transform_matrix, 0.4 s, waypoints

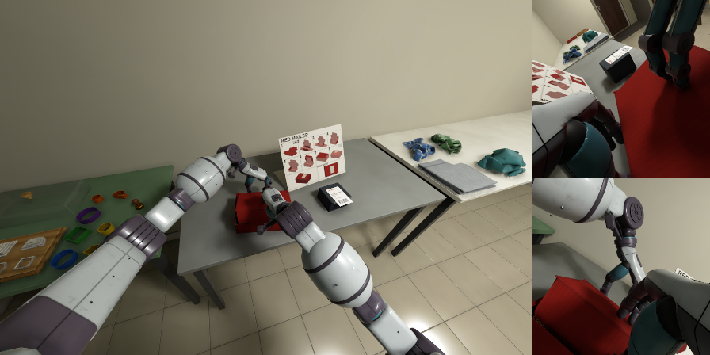R 624 -11 916, 32 9 -94, 91 25 33, 56, tips 20 20 154, 30 97 154, 6 97 154. L 784 40 856, -4 -1 -100, -19 98 0, 47, tips 22 -24 153, 29 -92 155, 6 -92 155. Base. Head 0 42. Camera 156 0 1518, 74 0 -67, 0 -100 0
right matrix: -0.267 0.908 0.322 0.624 0.964 0.251 0.089 -0.011 0.000 0.334 -0.942 0.916; gripper: 0.056; thumb: 0.020 0.020 0.154; index: 0.030 0.097 0.154; middle: 0.006 0.097 0.154
left matrix: -0.981 -0.188 -0.039 0.784 -0.188 0.982 -0.008 0.040 0.040 -0.001 -0.999 0.856; gripper: 0.047; thumb: 0.022 -0.024 0.153; index: 0.029 -0.092 0.155; middle: 0.006 -0.092 0.155
base: 0.000 0.000 0.000
head: -0.002 0.735

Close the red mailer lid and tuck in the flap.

right matrix: -0.270 0.953 0.134 0.620 0.963 0.268 0.039 -0.011 0.002 0.140 -0.990 0.918; gripper: 0.054; thumb: 0.021 0.021 0.153; index: 0.030 0.096 0.154; middle: 0.006 0.096 0.154
left matrix: -0.981 -0.190 -0.039 0.784 -0.190 0.982 -0.009 0.040 0.040 -0.002 -0.999 0.856; thumb: 0.023 -0.024 0.153; index: 0.030 -0.091 0.154
